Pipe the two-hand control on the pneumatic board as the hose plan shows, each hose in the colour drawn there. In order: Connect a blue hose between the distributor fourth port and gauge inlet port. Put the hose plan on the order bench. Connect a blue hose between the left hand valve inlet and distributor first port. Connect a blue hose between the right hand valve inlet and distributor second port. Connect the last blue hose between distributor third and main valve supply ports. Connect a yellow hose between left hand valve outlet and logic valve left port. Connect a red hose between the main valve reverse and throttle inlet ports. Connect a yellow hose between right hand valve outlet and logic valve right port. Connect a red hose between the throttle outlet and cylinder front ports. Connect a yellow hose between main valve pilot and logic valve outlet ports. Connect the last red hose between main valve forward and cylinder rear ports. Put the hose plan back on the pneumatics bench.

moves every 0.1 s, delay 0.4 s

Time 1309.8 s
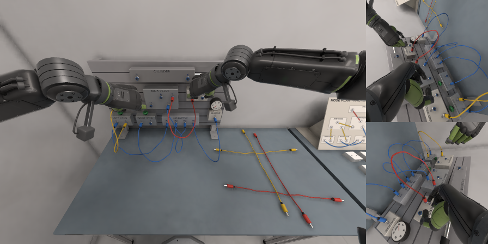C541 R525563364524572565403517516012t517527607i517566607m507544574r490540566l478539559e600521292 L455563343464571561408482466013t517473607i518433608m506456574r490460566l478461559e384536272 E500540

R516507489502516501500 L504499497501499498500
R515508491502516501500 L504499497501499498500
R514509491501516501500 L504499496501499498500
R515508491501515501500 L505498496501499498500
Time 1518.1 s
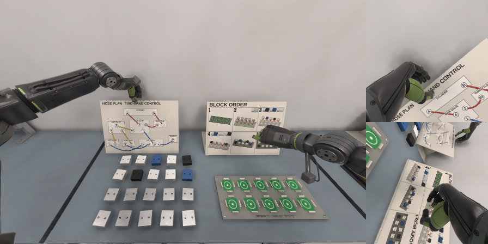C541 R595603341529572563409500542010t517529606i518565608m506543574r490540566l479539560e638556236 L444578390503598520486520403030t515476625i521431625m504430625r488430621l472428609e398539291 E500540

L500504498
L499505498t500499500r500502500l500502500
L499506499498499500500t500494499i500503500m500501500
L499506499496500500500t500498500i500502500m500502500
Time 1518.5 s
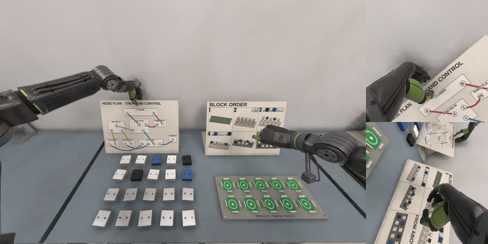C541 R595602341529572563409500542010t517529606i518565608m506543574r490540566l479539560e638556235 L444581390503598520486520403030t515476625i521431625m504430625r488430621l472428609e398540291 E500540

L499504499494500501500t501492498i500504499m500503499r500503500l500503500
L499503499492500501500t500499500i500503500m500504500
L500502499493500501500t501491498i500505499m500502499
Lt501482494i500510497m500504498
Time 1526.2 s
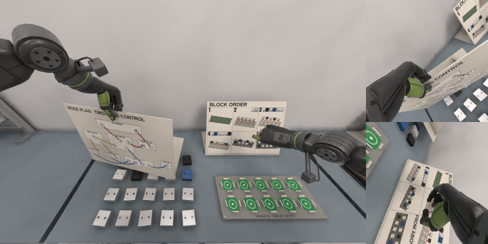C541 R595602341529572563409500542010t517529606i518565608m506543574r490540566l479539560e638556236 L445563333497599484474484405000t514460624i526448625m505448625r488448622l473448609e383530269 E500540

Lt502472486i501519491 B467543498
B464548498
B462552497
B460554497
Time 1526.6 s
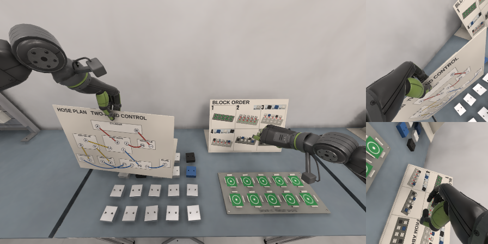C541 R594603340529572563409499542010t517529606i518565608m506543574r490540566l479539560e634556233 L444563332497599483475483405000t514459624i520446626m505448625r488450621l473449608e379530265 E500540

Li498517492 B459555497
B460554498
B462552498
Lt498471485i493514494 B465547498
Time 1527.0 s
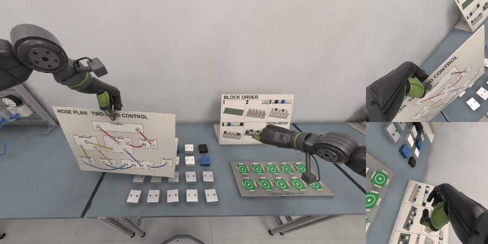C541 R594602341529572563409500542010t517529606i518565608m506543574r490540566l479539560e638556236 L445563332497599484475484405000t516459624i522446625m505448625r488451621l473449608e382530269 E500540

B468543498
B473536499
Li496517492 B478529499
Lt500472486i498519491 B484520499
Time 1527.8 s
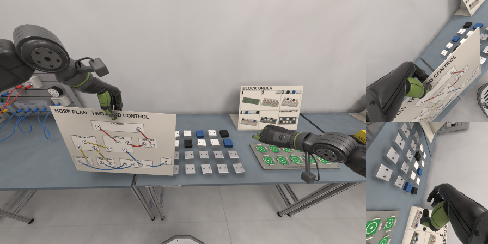C540 R595602341529572563409500542010t517529606i518565608m506543574r490540566l479539560e638556236 L445563333498599484475484405000t516459624i522445626m505448624r488452620l473449608e383530269 E500540

B500514500
B500519500
B499524500
B499529500
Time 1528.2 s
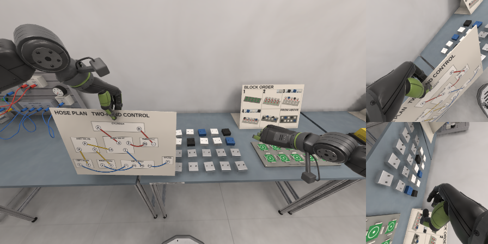C541 R595602341529572563409500542010t517529606i518565608m506543574r490540566l479539560e638556236 L445563333497599484475484405000t515458623i518446625m505448625r488452620l473449608e383530270 E500540

B499534500
B500538500
B500542500
B500546500
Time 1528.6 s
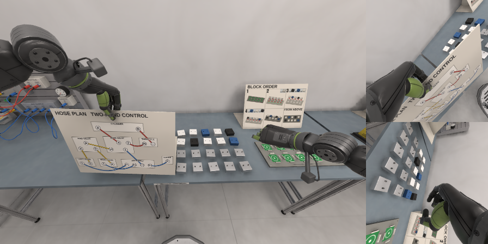C541 R594602341529572563409500542010t517529606i518565608m506543574r490540566l479539560e637556236 L444563332497599484475484405000t515459623i518446625m505448625r488452620l473449608e382530268 E500540

B499550500
Lt499473486r500501499 B499554500
B499557500
B500559500
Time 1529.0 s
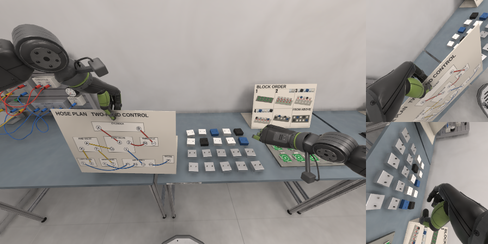C541 R594602341529572563409500542010t517529606i518565608m506543574r490540566l479539560e635556236 L445563333497599484475484405000t515459623i518446625m505448625r488452620l473449608e380530269 E500540

B499562500
B499564500
B499566500
B499568501
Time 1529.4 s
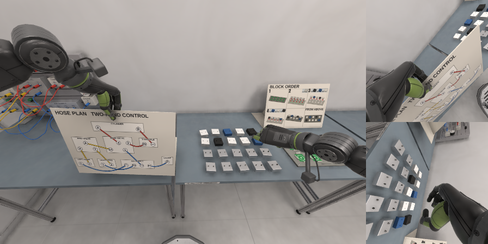C541 R594602341529572563409500542010t517529606i518565608m506543574r490540566l479539560e638556236 L445563332497599484475484405000t515459623i518446625m505448625r487451620l473449608e382530269 E500540

B499569501
B499570500
Lt498473487i501521490r501501500 B499570500
B499569500
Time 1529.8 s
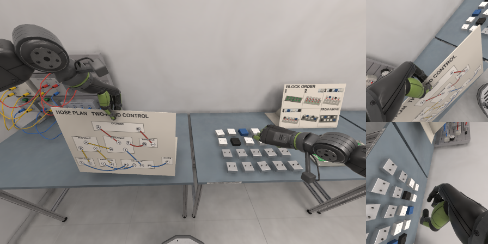C541 R595602341529572563409500542010t517529606i518565608m506543574r490540566l479539560e634556236 L445563333497599484475484405000t515459623i518446625m505448625r487451620l473449608e379530269 E500540

B500569500
Lt498472486i499519491 B500568500
Li499517492r500503499 B499567500
B499566500
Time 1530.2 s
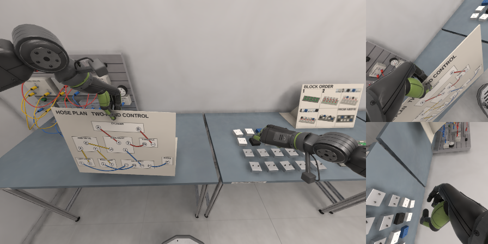C541 R595602341529572563409500542010t517529606i518565608m506543574r490540566l479539560e638556236 L445563333497599484475484405000t515459623i519446625m505448625r488451620l473449608e383530269 E500540

Li497514494r500504498 B499564500
B499562500
Li498516493r501504498 B499558500
Li499519491 B499555500
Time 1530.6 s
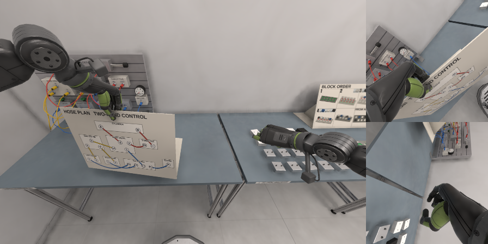C541 R595602341529572563409500542010t517529606i518565608m506543574r490540566l479539560e634556236 L445563333497599484475484405000t515460624i522447625m505448625r488449621l473449608e380530269 E500540

B499552500
B500549500
Li497516493r500502499 B500545500
Li497514494r500504498 B500540500
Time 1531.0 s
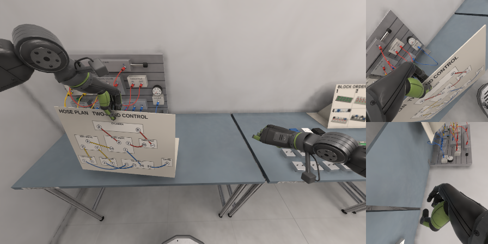C541 R595602341529572563409500542010t517529606i518565608m506543574r490540566l479539560e639556236 L445563333497599484475484405000t515459624i520446626m505448625r487450621l473449608e384530269 E500540

B499536500
Lt499472486i497516492 B499532500
B500527500
B500522500
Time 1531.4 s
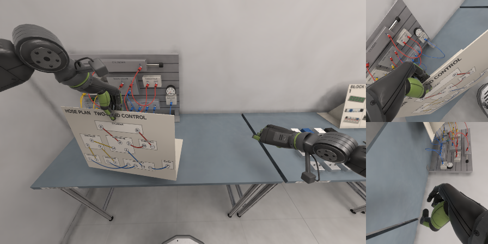C541 R595602341529572563409500542010t517529606i518565608m506543574r490540566l479539560e636556236 L445563333497599484475484405000t515460624i523447625m505448625r488449622l473449608e381530269 E500540

Lt502473486i502522489m500509495 B500517501
B500512500
B500507500
Lt501472486i499518491m500508496r501502499
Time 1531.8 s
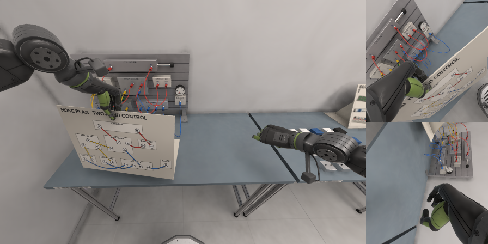C541 R595602341529572563409500542010t517529606i518565608m506543574r490540566l479539560e639556236 L445563333497599484475484405000t513459624i517446625m505448625r487450621l473449608e384530269 E500540

Li498515493
hold
Li499516492r501504498
hold
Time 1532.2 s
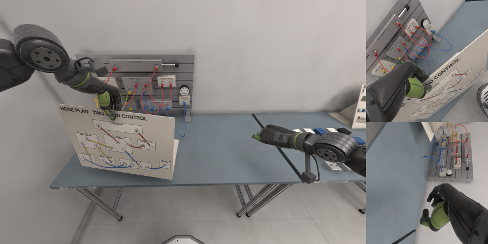C541 R595602341529572563409500542010t517529606i518565608m506543574r490540566l479539560e639556236 L445563333498599484475484405000t514460624i522447625m505448625r487450621l473449608e384530269 E500540

Li500518491
hold
hold
L500500499
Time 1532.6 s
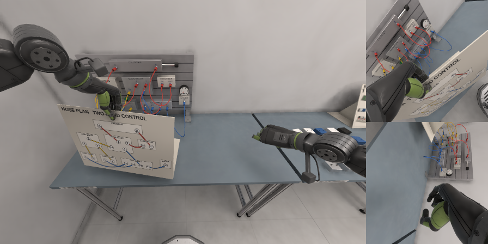C541 R595602341529572563409500542010t517529606i518565608m506543574r490540566l479539560e638556236 L445563333497599484475484405000t513460624i520447625m504448625r488449621l473449608e383530269 E500540

L499502500500499500500t503472486i501519491r500503499
L499504501500498500500
L499505501500498500500
L499506501500498500500i499516492
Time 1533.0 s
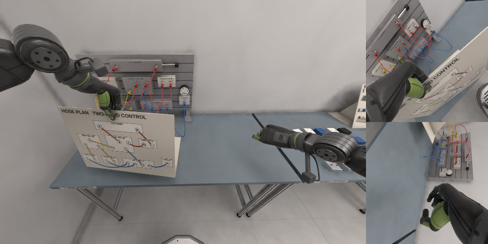C541 R595602341529572563409500542010t517529606i518565608m506543574r490540566l479539560e638556236 L445563333497599484475484405000t513460624i518447625m504448625r488450621l473449608e383530269 E500540

L499507501500498500500
L499507502500497500500i498515493r501504498
L498507502501497500500
L498507501501498500500
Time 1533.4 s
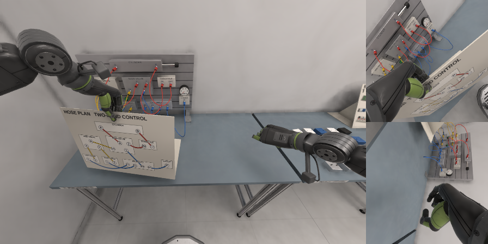C541 R595602341529572563409500542010t517529606i518565608m506543574r490540566l479539560e638556236 L445565333498599484477483404000t514460624i521447625m504448625r487449621l473449608e383531269 E500540

L498508502500498500500i500519491
L499506504500497500500i501521490
L499503505500497500500i500520491r500502499
L499501507500498500500i497515493
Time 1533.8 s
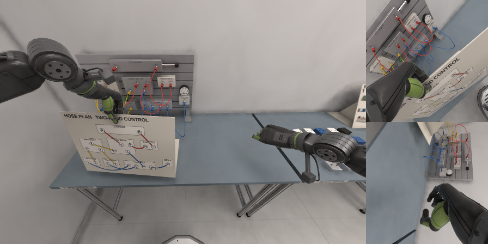C541 R595602341529572563409500542010t517529606i518565608m506543574r490540566l479539560e638556236 L444569335498599484480484403000t514459624i519446625m504448625r487450621l473449608e383532270 E500540

L498500508500498500500
L498500508500498500500i499517492
L498500508500498500500t502472487i500519491
L498499508501498500500i501521490
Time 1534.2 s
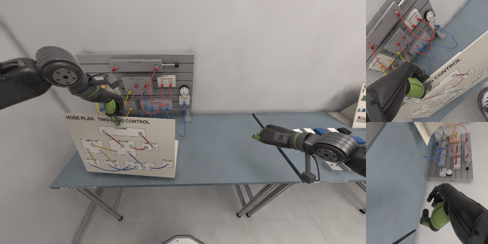C541 R595602341529572563409500542010t517529606i518565608m506543574r490540566l479539560e638556236 L444572336499599483484484403000t515460624i522447625m504448625r487449621l473449608e383533271 E500540

L499499508501498500500
L499500508500498500500i499518491r501501500
L499500508500497500500t501471486i498515493r501503499
L498500507
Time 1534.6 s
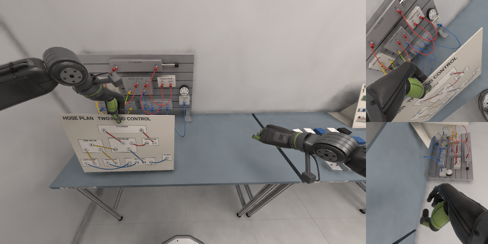C541 R595602341529572563409500542010t517529606i518565608m506543574r490540566l479539560e638556236 L443573340499599483486483402000t514459623i517446625m504448625r487451621l473449608e384533273 E500540

L498499506500498500500i499517492r501505498
L499499504t501472486i498516493
L500498503501499500500i497514494
Li495510496
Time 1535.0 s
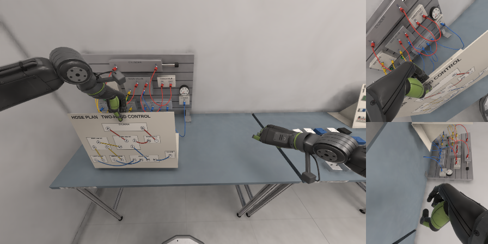C541 R595602341529572563409500542010t517529606i518565608m506543574r490540566l479539560e638556236 L443574344500599483490483402000t514460624i520447625m504448625r487449622l473449608e386533275 E500540

Lt501471486i495511495
Lt501472486i496514493
Li498517492
Li499520491r500502499
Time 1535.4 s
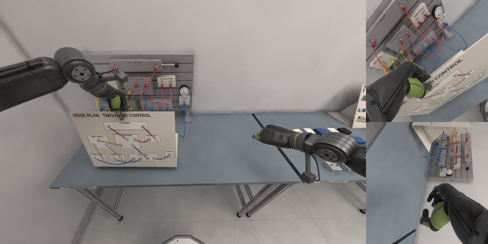C541 R595602341529572563409500542010t517529606i518565608m506543574r490540566l479539560e638556236 L442574347500599483492483402000t515460624i525448625m504448625r488449622l473449608e387533276 E500540

hold
Li496516493
L500498498t502473487i499519491r501505498
hold
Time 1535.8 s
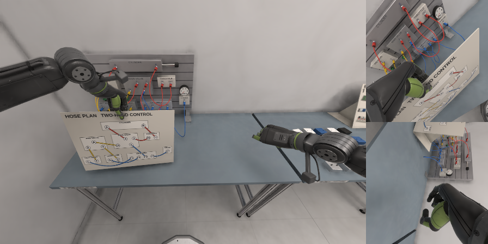C541 R595602341529572563409500542010t517529606i518565608m506543574r490540566l479539560e638556236 L442574347500599484492484402000t515459624i522445626m504449625r488452621l473449608e387533276 E500540

Li498518492
Li496515493
hold
L499499500e501497500
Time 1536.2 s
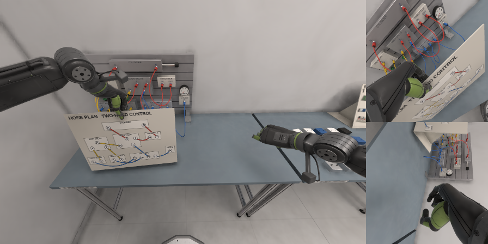C541 R595602341529572563409500542010t517529606i518565608m506543574r490540566l479539560e638556236 L443574347500599484492484402000t515459624i521446626m504448625r487451621l473449608e387533276 E500540

L498502501i500519491r501505497
L498505502t501473487i501523489r500502499
L497507502
L497506503i500522489r500499500
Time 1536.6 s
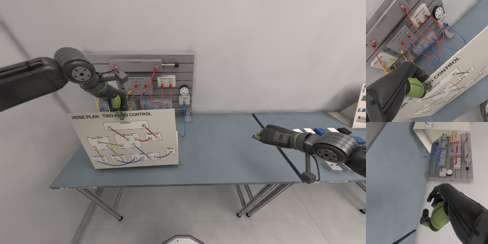C541 R595602341529572563409500542010t517529606i518565608m506543574r490540566l479539560e638556236 L443574347500599484492484402000t515459624i520446625m504448625r488450622l473449608e387533276 E500540

L498505503500500500500t500472486i498519491r501502499
L498505502i498517492r501505498
L498504501
L498502500i496514494r500504498
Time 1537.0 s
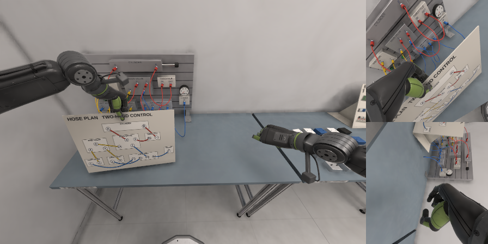C541 R595602341529572563409500542010t517529606i518565608m506543574r490540566l479539560e638556236 L442576348500599484492484402000t515459624i521446625m504449625r488452621l473449608e387533276 E500540

L499500500t500470485i493508496r501505498
L500500502
L500501504499500500500t502470486i496513494r501506497
L499501508t502472487i497518492r501506497
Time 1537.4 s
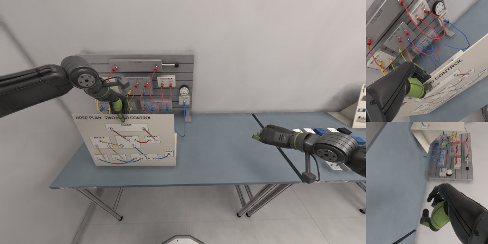C541 R595602341529572563409500542010t517529606i518565608m506543574r490540566l479539560e638556236 L441579349500599484492484402000t515461624i527449625m504449625r487450622l473449608e387534277 E500540

L499502513499500500500t501473487i497520491
L500503516498500500500
L499504517498500500500
L499505518498500500500i500521490
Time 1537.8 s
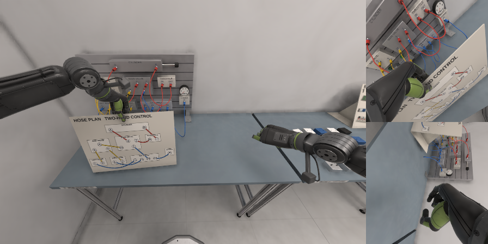C541 R595602341529572563409500542010t517529606i518565608m506543574r490540566l479539560e638556236 L441580351500599483492483402000t515459624i523445626m504448625r487451622l473449608e387535278 E500540

L499506518498500500500e513499514
L499506516498500500500
L499506514i498519491
L500506512499500500500i497518492
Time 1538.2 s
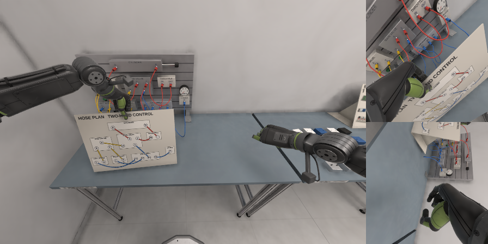C541 R595602341529572563409500542010t517529606i518565608m506543574r490540566l479539560e638556236 L441582357500598480492480402000t514459624i518446625m504448625r487451621l473449608e391535283 E500540

L499504509
L499503506499499501500i501521490
L499501504i502523489
L499500502
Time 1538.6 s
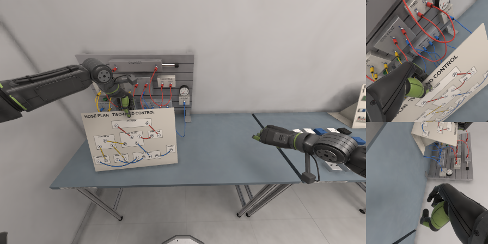C541 R595603341529572563409500542010t517529606i518565608m506543574r490540566l479539560e638556235 L441585365501597477492477403000t516459624i522446626m504448625r487451622l473449608e396536288 E500540

L499500500501500500500i500520490
Li498518491
hold
hold
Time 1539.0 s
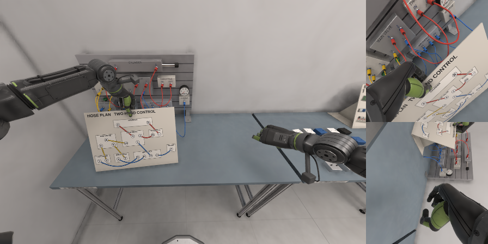C541 R595603341529572563409500542010t517529606i518565608m506543574r490540566l479539560e638556236 L441587368500597475493475404000t515459624i520446626m504448625r487450622l473448608e399537291 E500540

L500500499500500500500t499485494i498510496m500504498r501503499
Lt499500500i498501500m500500501r500499500
Lt499502500i499498500m500498500r500498500l500498500
Lt500504500i500496500m500496500r500496500l500495500
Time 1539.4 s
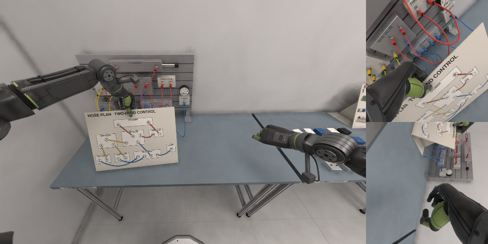C541 R595603341529572563409500542010t517529606i518565608m506543574r490540566l479539560e638556236 L440587369500597475493475403000t516459624i523447626m504448625r487451622l473448608e399537291 E500540

Lt500510500i500490500m500489500r500485500l499489500
Lt500517500i499484500m500485500r500480501l499486501
Lt499513500i499488500r500485500
Lt499506500m500492500l500490500
Li500499500m500497500
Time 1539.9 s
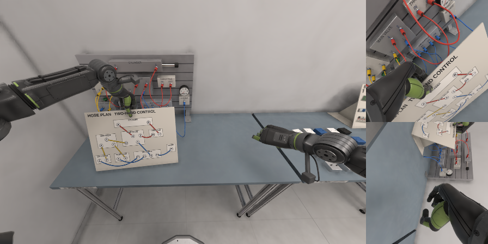C541 R595603341529572563409500542010t517529606i518565608m506543574r490540566l479539560e638556236 L441587369500597475493475403003t516463624i522444626m504446625r487448622l473445608e399537291 E500540

hold
L499497499l500498500
L499492501
L498487502
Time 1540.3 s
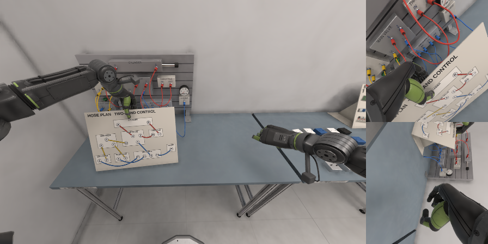C541 R595603341529572563409500542010t517529606i518565608m506543574r490540566l479539560e638556236 L441587369500597475493475403031t515477624i521430626m504432625r487430622l472432609e399537291 E500540

L499483503
L499481504
L500479503
L499477501
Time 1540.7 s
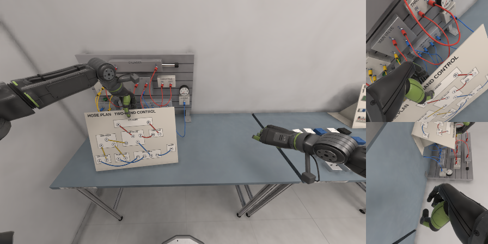C541 R595603341529572563409500542010t517529606i518565608m506543574r490540566l479539560e638556236 L440586369500597475493475403030t515476624i521430626m504431625r487430622l472428609e399536291 E500540

L499474497
Rt499496500i499504500 L499474492t500504500i500496500m500496500r500496500l500496500e502487496
R499497498 L496479485501500500500
R499494496t499494500i499505500 L491483480503500500500t500505500i500496500m500495500r500495500l500495500
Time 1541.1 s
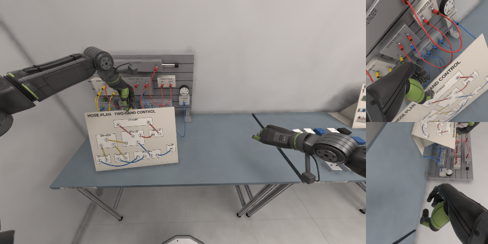C541 R595603341529572563409500542010t517529606i518565608m506543574r490540566l479539560e638556235 L440577371500597475493475403030t515476624i521430626m504431625r487430622l472428609e401534292 E500540

R499491495t499491500i499509499 L486483472505500500500t500509500i500491500m500491500r500491500l501494500
R499491494t500494500i500505499 L482481465507500500500t500505500i500496500m500495500r500495500l500496500
R499490494t499489507i498513510 L477482460507499499500t500515500i500486500m500486500r500486500l500486499
R499488494t499493507i499506505 L473485457507497499500t500504500i500497500m500496500r500497500l500495500
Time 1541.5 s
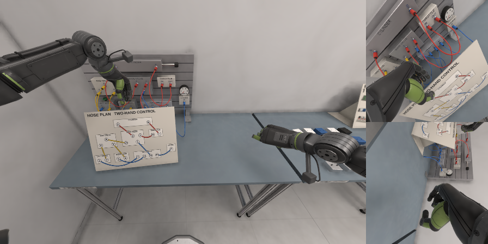C541 R595602340529572563409500542015t517526606i517569608m506543574r490540566l479539560e638556235 L439568367500597476493476403037t515479624i521427626m504427625r487427622l472425609e401529290 E500540

R499488494t499490511i499512513 L470488456507496500500t500514500i500486499m500486500r500486500l500487498e470509456
R500488494t500492509i500508508 L468490457506496500500t500505500i500495499m500496500r500496500l500496500
R500490494t500486510i500516509 L470492460505496500500t500516500i500484500m500484500r500486499l500487495
R500491495t500490507i500504504 L474493465504496500500t500506500i500494500m500495500r500495499l500496498
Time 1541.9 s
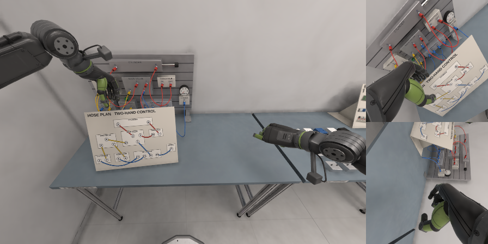C541 R595598339529572563409500542031t516516610i515580613m506543574r490540566l479539560e638557233 L431560353501599486494487401058t515490625i521417626m504417625r487416622l472414609e388529277 E500540

R500493497t500487503i500511501 L480494474503497500500t501513498i500490499m500486499r501488500l500489495
R500495498t502489500i500509499 L487496482502499500500i500493498
Rt501492499 L494498490i500493499m500492500
Rt499494499 L498498496500500500500i500496499r500496500
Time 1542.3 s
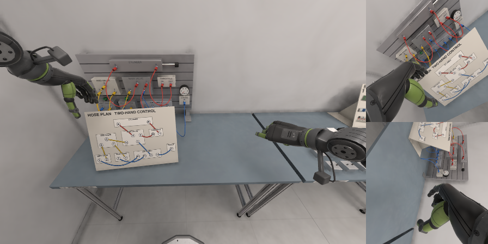C541 R595594337529572563409500542047t515505621i515592623m506543574r490540566l479539560e638558231 L420557338501600496499496400076t515499625i521407626m504408626r487408622l472406607e377535258 E500540

hold
Lt500501500
R500498499
hold
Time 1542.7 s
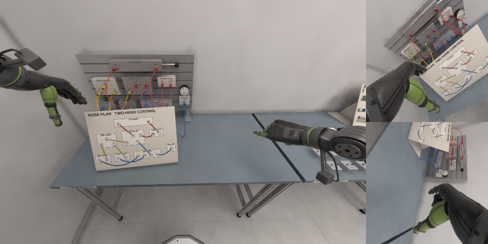C541 R595592336529572563409500542069t517490624i515605624m506543574r490540566l479539560e638558231 L414555330502600499502499400096t515511623i521395624m504394625r488396622l472396602e373540250 E500540

hold
hold
hold
hold
